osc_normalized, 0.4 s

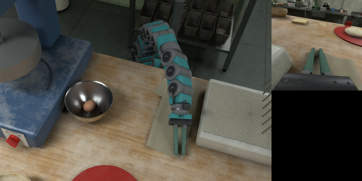R 772 329 897, 90 23 -38, 25 -97 0, 15. Camera 1330 274 1878, -62 -14 -77, -28 96 5

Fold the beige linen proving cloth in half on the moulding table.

[-0.002, 0.014, 0.004, 0.068, 0.014, -0.001, 0.64]
